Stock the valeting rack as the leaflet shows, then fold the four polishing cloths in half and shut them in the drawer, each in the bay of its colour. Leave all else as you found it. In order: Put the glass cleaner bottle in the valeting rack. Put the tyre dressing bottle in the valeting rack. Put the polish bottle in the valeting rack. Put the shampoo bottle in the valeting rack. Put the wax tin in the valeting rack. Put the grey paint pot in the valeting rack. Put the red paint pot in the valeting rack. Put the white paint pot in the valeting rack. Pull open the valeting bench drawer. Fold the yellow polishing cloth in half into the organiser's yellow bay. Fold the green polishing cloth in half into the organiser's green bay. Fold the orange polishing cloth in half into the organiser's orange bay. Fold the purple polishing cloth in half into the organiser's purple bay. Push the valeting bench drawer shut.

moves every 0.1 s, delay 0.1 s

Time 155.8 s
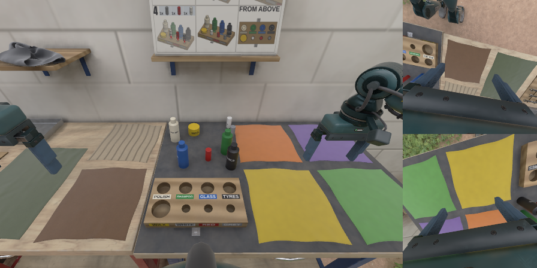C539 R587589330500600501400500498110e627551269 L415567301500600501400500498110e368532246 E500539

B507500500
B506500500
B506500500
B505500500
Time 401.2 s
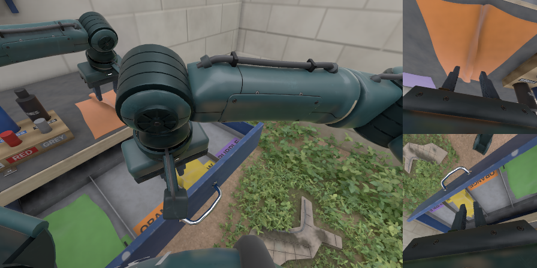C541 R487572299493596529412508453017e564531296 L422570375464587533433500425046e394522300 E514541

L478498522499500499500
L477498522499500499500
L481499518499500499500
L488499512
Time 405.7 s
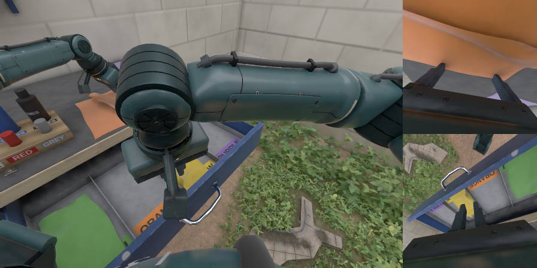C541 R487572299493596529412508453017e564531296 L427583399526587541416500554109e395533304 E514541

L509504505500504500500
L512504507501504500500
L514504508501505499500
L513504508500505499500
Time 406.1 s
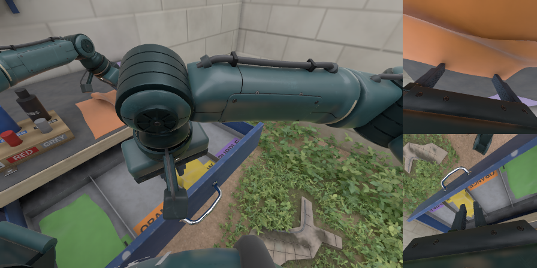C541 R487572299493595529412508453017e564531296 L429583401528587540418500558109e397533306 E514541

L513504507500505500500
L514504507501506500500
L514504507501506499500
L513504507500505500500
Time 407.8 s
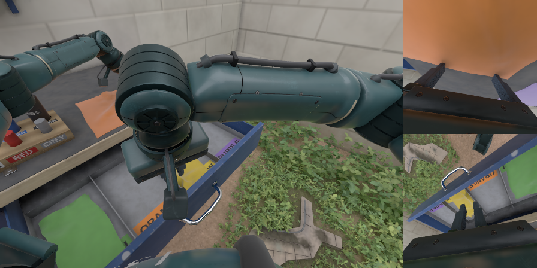C541 R487572299493596529412508453017e564531296 L443582409538586535432500573109e411535315 E514541

L493485496500488500500
L494492497
L498497499500497500500
hold
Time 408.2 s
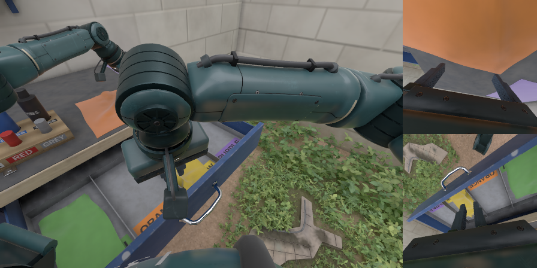C541 R487572299493596529412508453017e564531296 L440576407533586539423500564109e407532312 E514541

hold
L495498497500493500460e493493495
L490496494499485500460
L487494493499482501460
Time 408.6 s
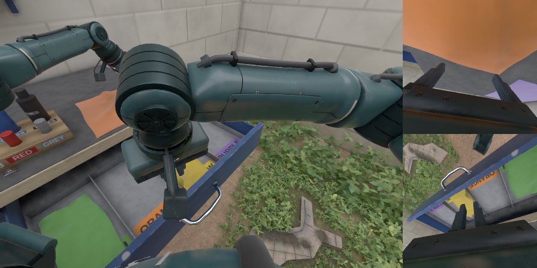C542 R487572299493596529412507453017e564531296 L440576407531586540421500561109e406531311 E514541

L487495494499482501460
L488496493498481500462
L488496493498481500500
L488495492499482501500
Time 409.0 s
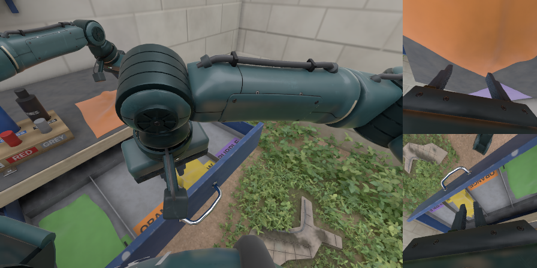C541 R487572299493596529412508453017e564531296 L434574404519587546407501537073e401528307 E514541

L488495492499482501500
L488495493499482500500e496491494
L489497493498482500500
L490497493498481500500
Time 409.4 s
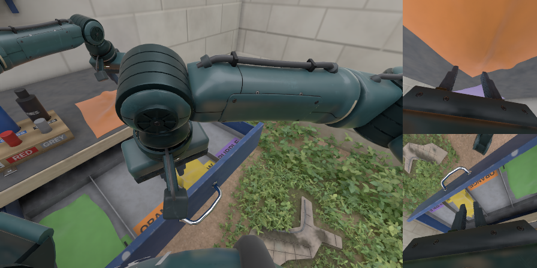C541 R487572299493596529412508453017e564531296 L429572400505588548401500510053e398525305 E514541

L490499494499481500500
L490500495499482500500
L490500496499482500500
L492500496499482500500
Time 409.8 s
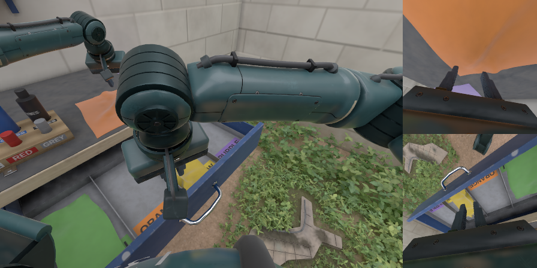C541 R487572299493596529412508453017e564531296 L424571397491589545402500479053e399523304 E514541

L492501495499482500500
L491501494499482500500e504494501
L490500494499482500500
L490500494499482500500
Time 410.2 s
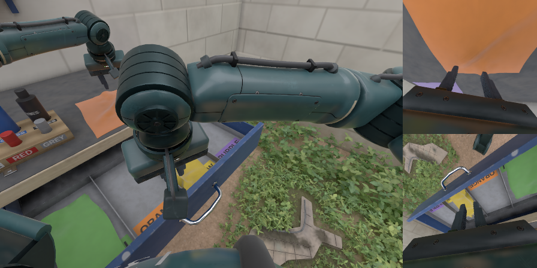C541 R487572299493596529412508453017e564531296 L421572395481589541410500457053e400522305 E514541

L491502494499482500500
L492501496500486500500
L495500497500490500500
L497500498
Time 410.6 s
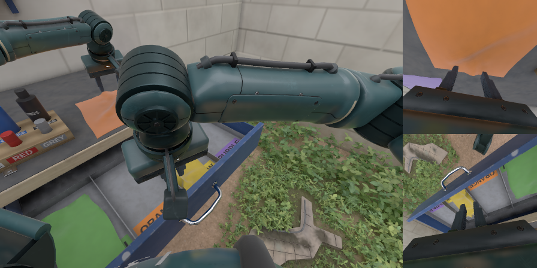C541 R487572299493596529412508453017e564531296 L417572393472590534423500436053e402521306 E514541

hold
hold
L501500501 B500500501
L504500502 B500500503
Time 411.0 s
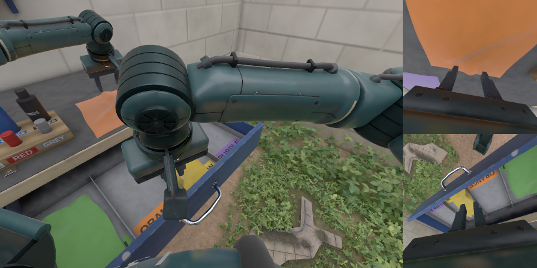C541 R487572299493596529412508453017e564531296 L416572392470590532426500433053e402521306 E514541

L507500503500501500500 B500500505
L509500503500502500500 B500501507
L513500505500502500500 B500501510
L516500506500502500500 B501500512
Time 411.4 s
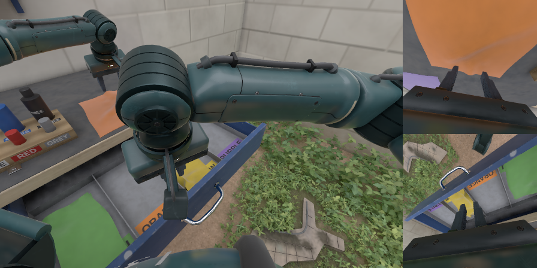C541 R487572299493596529412508453017e564531296 L420572394471590533425500434053e405521308 E514541

L518500507500503500500 B501500515
L521499508500504500500 B501501517
L523500508500504500500e517497509 B500501518
L525500509500504500500e519497509 B501501519
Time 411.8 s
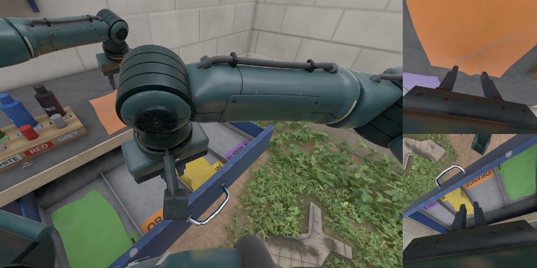C541 R487572299493596529412508453017e564531296 L429572397472590534422500438053e411520312 E514541

L528499509500504500500e519499508 B501500521
L528500508500504499500e519500509 B501500523
L529501508500505499500 B501501523
L530500508500505500500 B501501523
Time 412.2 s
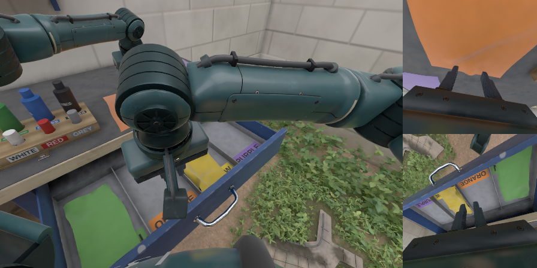C541 R487572299493596529412508453017e564531295 L439571400475590536418500442053e418520315 E514541

L531501508500505500500 B501501524
L532500507500505500500 B501501524
L530500506500505500500 B501501523
L529500505500504500500 B501501522
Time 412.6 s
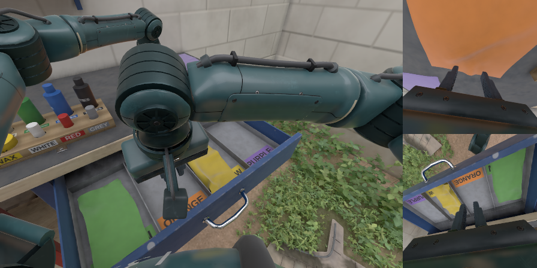C541 R487572299493596529412508453017e564531295 L453572404477590537414500448053e427521319 E514541

L528500504501504500500 B501501522
L526500504501504500500 B501501520
L524499504500504500500e521499503 B501500519
L523500503500504500500 B500500517
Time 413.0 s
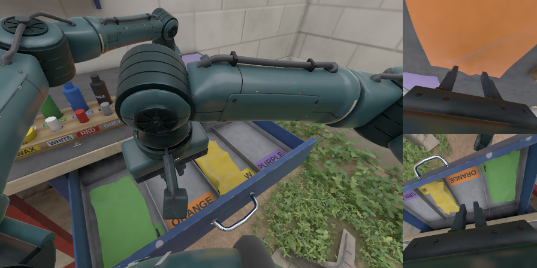C541 R487572299493596529412508453017e564531296 L465572406480590539411500454053e438522321 E514541

L520500503500503500500 B500500515
L516500502500502500500 B501501513
L513500501500502500500 B501501510
L511500501500502500500 B500500508
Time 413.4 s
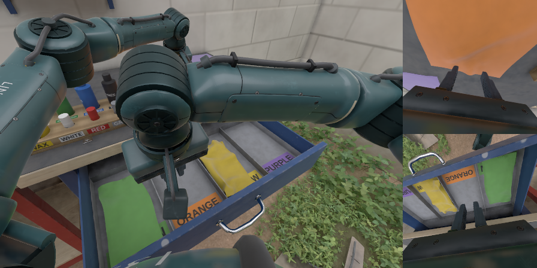C541 R487572299493596529412508453017e564531295 L472572407481590540409500457053e444523322 E514541

L507500500 B500500506
L504499500
hold
hold
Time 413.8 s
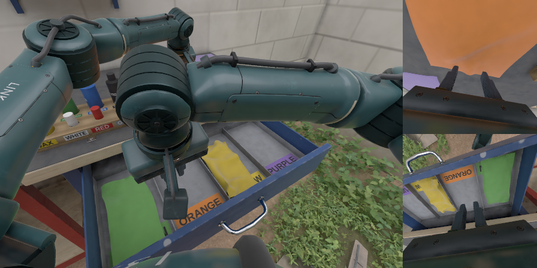C541 R487572299493596529412508453017e564531296 L475572407482590540409500459053e446523322 E514541

hold
hold
R502500509500500500535
R503500520501500501500
R505500531501500502500
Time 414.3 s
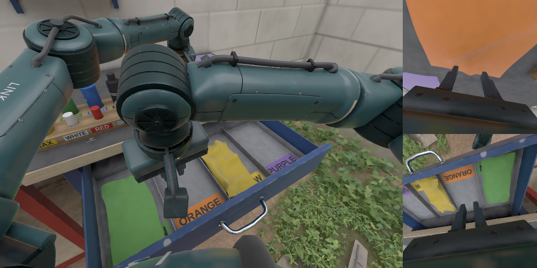C541 R487572301493596529412508453021e564531296 L475572407482590540409500459053e446523322 E514541

R506500537501500502500
R507500540502500502500
R506500539502500502500
R507499539502501502500 L500502501
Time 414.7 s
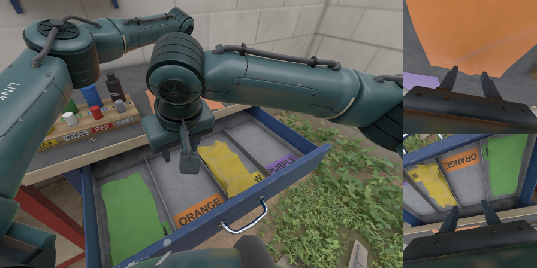C541 R489572315490595530412506453052e568533295 L475572407482590540409500459053e446523322 E514541

R507500539502501502500 L500504503
R507500539502500502500 L499506504
R508500539502500502500 L499507504
R506500539502500502500e499501500 L499507505
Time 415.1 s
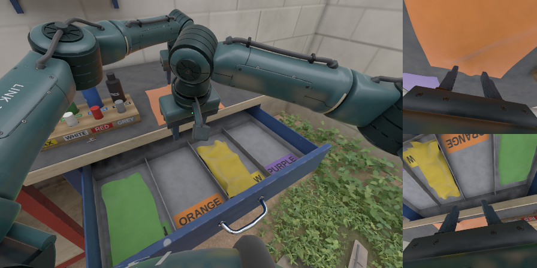C541 R492572332488594533411504454052e570535295 L475573408482590540409500459053e447524322 E514541

R505500540502500502500e494500501 L499507505501500500500
R503502539502500502500e489501502 L499507505
R501506538502501502500e487504502 L498507505
R499509536503501502500e487505501 L499507506
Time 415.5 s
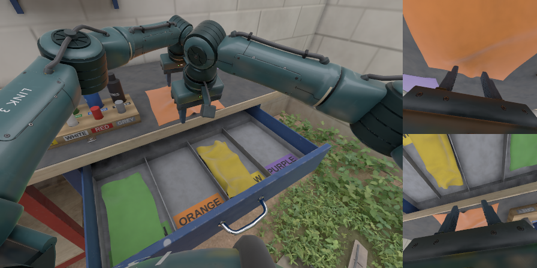C541 R494573349485593534411503454052e567535296 L474576410482590540409500459053e448527323 E514541

R497511535504502502500 L498506506
R495513536503502503500 L498508505
R494512537503502503500 L498506505
R495510529503501502500 L499505504501500500500
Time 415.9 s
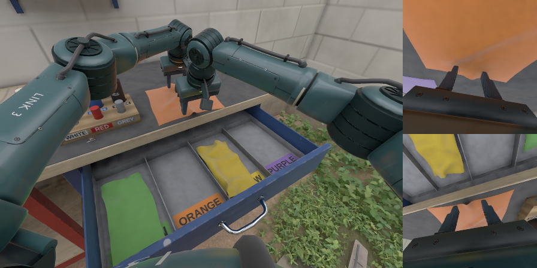C541 R493577365483591538410501456052e559538296 L473579413482590540409500459053e452530323 E514541

R497507520 L499504502
R498503510
R499501503501501500500
hold
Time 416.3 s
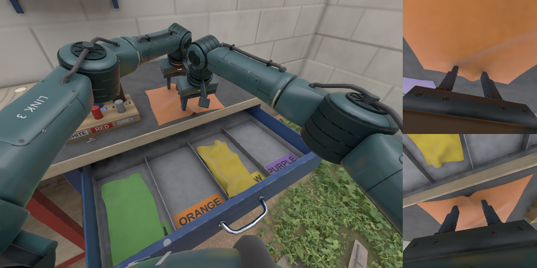C541 R492580374482590540410501457052e551540296 L473581414482589541409501459053e452531323 E514541

hold
R498503500 L501502502
R497505500501500501500 L501503503501500501500
R497505500 L501505502
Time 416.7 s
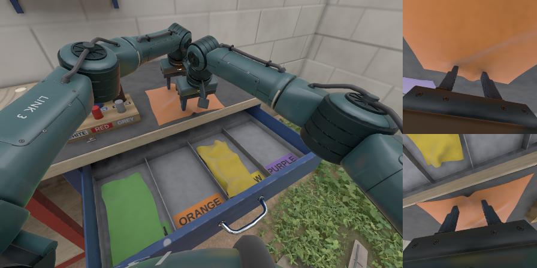C541 R492581375482589541409501458052e551540296 L473581414482589541409500459053e453531323 E514541

R499504500 L500505500
R500504500 L499505500
R501503500 L499503501
R501502500 L499503501
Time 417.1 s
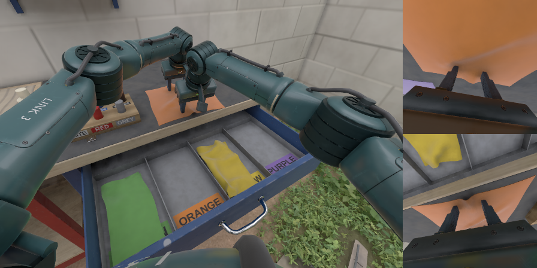C541 R491583374481589542409501458052e551541296 L473583414481589542409500459053e453532323 E514541

hold
hold
R501502500499500500497 L499503501500500500497
hold
R500502500500500500497
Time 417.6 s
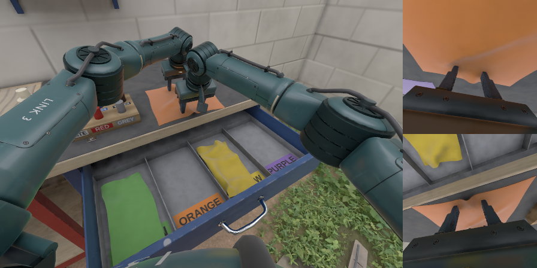C541 R491583375481589542409501458050e551541297 L473583415481589542409500459053e453533323 E514541

L500503501499500500497
R499502500499500500497
L500503500500500500497
R499502500499500500497
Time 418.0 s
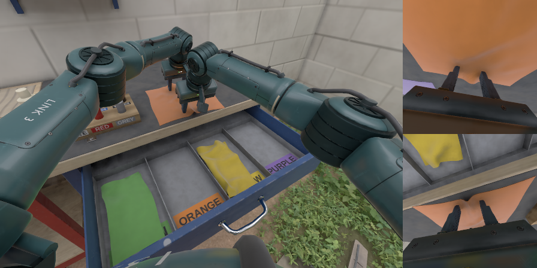C541 R491583375481589542409501458045e552541297 L473583415481589541409500459047e454533323 E514541

L499503500500500500497
R499502500500500500497
L500503500499500500497
R499502500500500500497
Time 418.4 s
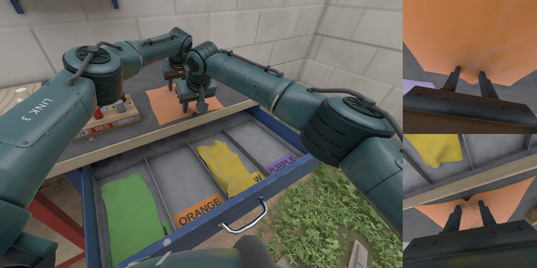C541 R491583375482589542409501458039e551541296 L473583415481589542409500459042e453532323 E514541

L500503500500500500497
R500502500499500500497
L500503500500500500497
R500502500499500500497 L500503500499500500500
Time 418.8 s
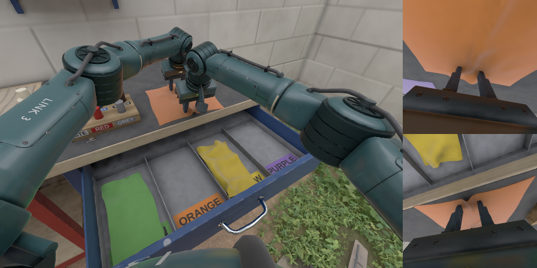C541 R491583375482589542409501458034e551541297 L473583415481589542409500459037e453532323 E514541

L500503501499500500497
R499502500500500500497
L500503500500500500497
R500502500500500500497
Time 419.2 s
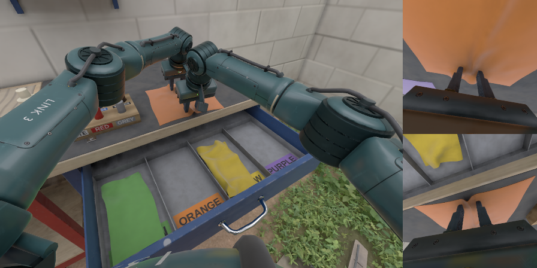C541 R491583375482589542409501458029e551541296 L473583415481589542409500459032e454533323 E514541

L500503500500500500497
R500502500499500500497
L500503500499500500497
R499502500500500500497
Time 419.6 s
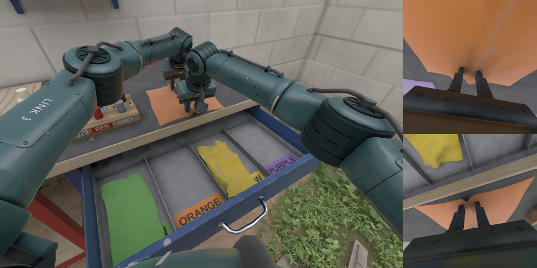C541 R491583375482589542409501458024e551541296 L473583415481589542409500459028e453533323 E514541

L500503500499500500497
R500502500499500500497
L500503500500500500497
R500502500500500500497
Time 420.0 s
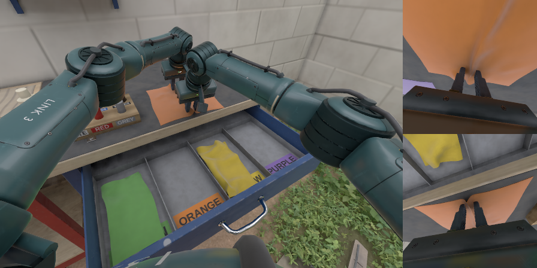C541 R491583375482589542409501458019e551541296 L473583415481589542409500458023e454533323 E514541

L499503500500500500497
R500502500500500500497
L500503500499500500497
R499502500499500500497
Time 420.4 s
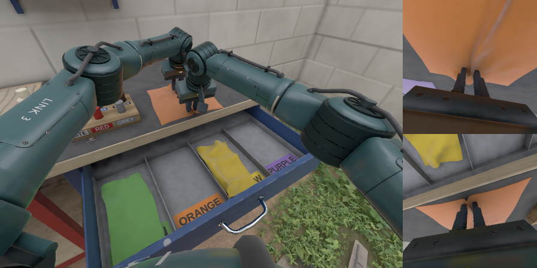C541 R491583375482589543409501458014e552541297 L473583415481589542409500458015e453533323 E514541

L500503500500500500497
R499502500499499500497
L500503500499500500497
R500502500500500500497
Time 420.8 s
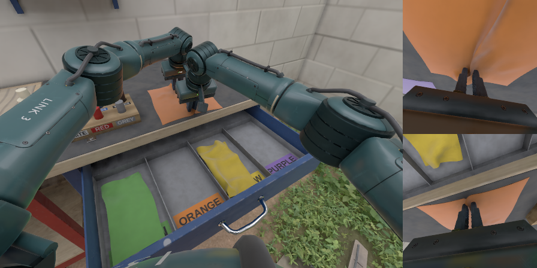C541 R491583374481589542409501458007e551541296 L473583415481589542409501458013e453532323 E514541

L500503500500500500497
hold
hold
L500503500499500500500
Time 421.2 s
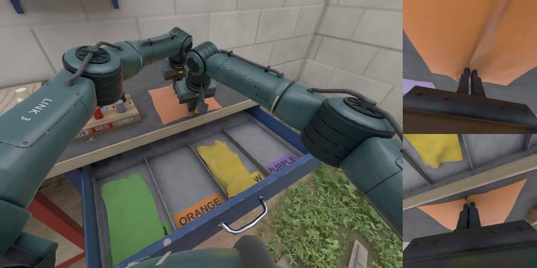C541 R491583374481589542409501458002e552541297 L473583415481589542409501458007e453532323 E514541

hold
L500503500499500500497
hold
L500503501
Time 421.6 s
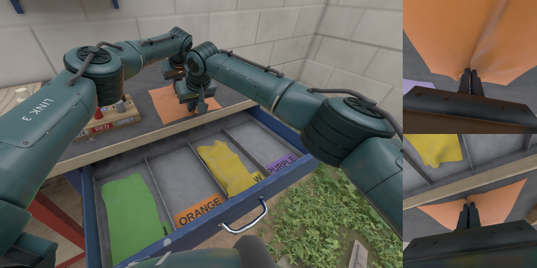C541 R491583374481589542409501458002e552541297 L473583415481589542409500458002e454533323 E514541

hold
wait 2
R500501500 L500502501
R500494500 L500495500
R501486499 L500487499
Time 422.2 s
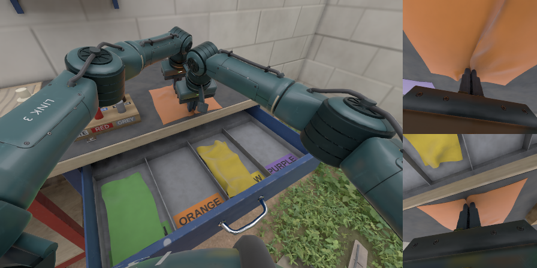C541 R491583374481589542409501458002e552541296 L473583415481589541409500458002e454533323 E514541

R502476496 L501477497
R504470494 L503470494
R506468492499500499500e507480499 L504468492
R506469490498499499500 L504469490499499499500
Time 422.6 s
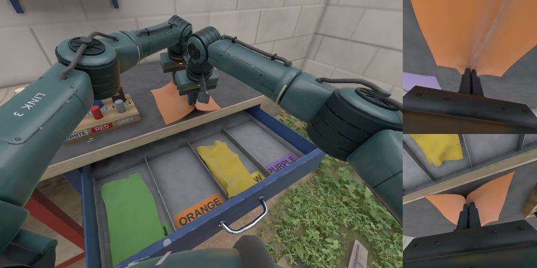C541 R492574373481589542409501458002e553537296 L473574413481589541409500458002e453528323 E514541

R506471488498499498500 L505471487498499498500
R506473487498499498500 L507473485498499498500
R507476484499499498500 L508476482498499497500e490480495
R510481481499498497500 L509480480498499497500
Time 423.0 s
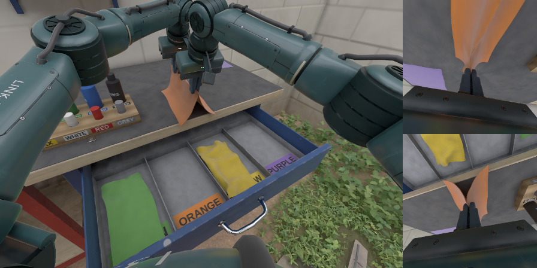C541 R495561368483590539410502457002e556530296 L476562408483590540410501457002e450521321 E514541

R514485479499498496500 L510484477499498496500
R515489477499498495500 L512488475499497495500
R517492475499498495500 L512492474499497495500
R518494473499498495500e525493495 L513495473500498495500
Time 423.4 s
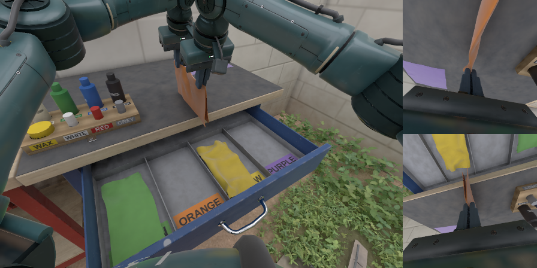C541 R500554359487591538411507454002e564526295 L480554398487592538411506455002e443514319 E514541

R519497473499498495500e526494494 L515497472500498495500
R518500472500498495500 L516498470500499495500
R518501472500499495500 L516501470500499495500
R517501473500500495500 L515502471500499495500e488494495
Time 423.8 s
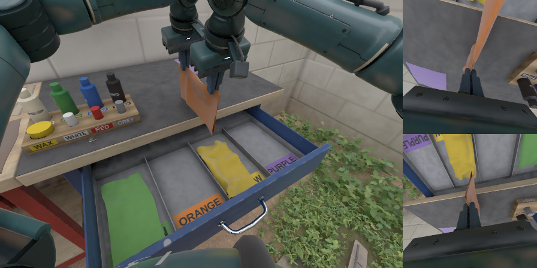C541 R508553347493592538414513451002e575524293 L487553386493592538413512452002e435510317 E514541

R517501474500499495500 L516503473500500495500e491494495
R517502473501499496500 L517503474501500496500
R517502473501500496500 L517502474501499496500
R517502473500500495500 L516502473500499495500
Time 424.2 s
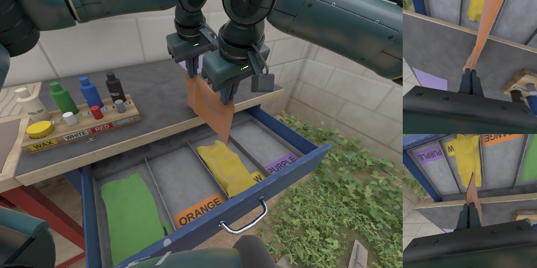C541 R517553334499592540415520451002e586524289 L495554373499592540415520452002e430507314 E514541

R517502473500499495500e517491490 L515502473500499495500
R516502473500499495500e518484487 L515502473501500495500
R514502478500500496500e514487489 L513501478501500496500
R510502485500500498500e509494493 L508500485
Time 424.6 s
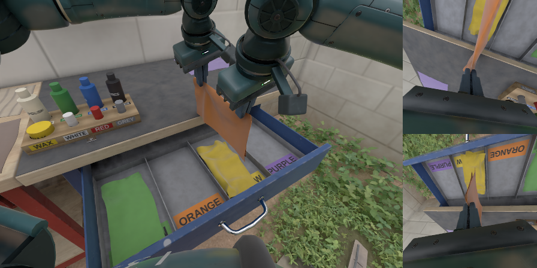C541 R523554324504591541417526451002e592520286 L501555362505591540416526451002e428507313 E514541

R505502494500500499500 L503501493
R502501498
R500500500
L500500501
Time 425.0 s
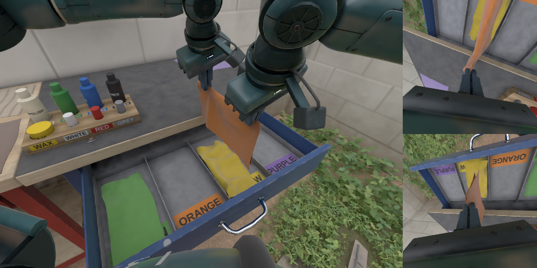C541 R526555320506591541418528451002e595519284 L503555358506591541417527451002e428506313 E514541

hold
L500500500500500499500
hold
hold
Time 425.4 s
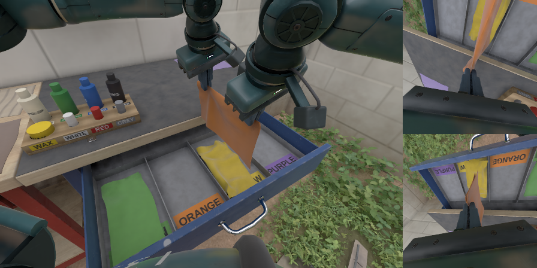C541 R526554320506591541418528451002e595519284 L503555359506591541417528451002e428506313 E514541

hold
hold
hold
hold
